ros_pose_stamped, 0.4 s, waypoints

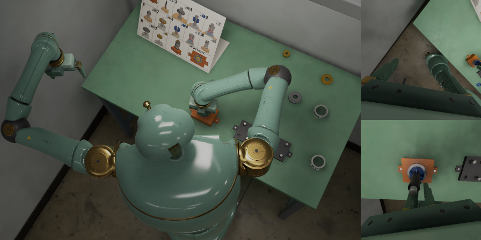R 336 -77 954, 0 0 -100, -25 -97 0, 15. L 394 419 1250, 0 0 -100, 0 -100 0, 110. Base. Camera -265 -117 2548, 34 8 -94, 0 -100 -9
right_pose: {position: {x: 0.3363, y: -0.0767, z: 0.9543}, orientation: {x: -0.992, y: 0.124, z: 0.001, w: 0.001}}
right_gripper: {position: 0.0152}
left_pose: {position: {x: 0.3944, y: 0.4195, z: 1.2503}, orientation: {x: 1.000, y: 0.000, z: 0.000, w: 0.000}}
left_gripper: {position: 0.1100}
base: {forward: 0.0000, left: 0.0000, turn_left: 0.000}

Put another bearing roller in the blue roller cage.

right_pose: {position: {x: 0.3011, y: -0.1184, z: 0.9540}, orientation: {x: -0.983, y: 0.186, z: 0.000, w: 0.001}}
right_gripper: {position: 0.0202}
left_pose: {position: {x: 0.3944, y: 0.4193, z: 1.2503}, orientation: {x: 1.000, y: 0.000, z: 0.000, w: 0.000}}
base: {forward: 0.0000, left: 0.0001, turn_left: 0.001}
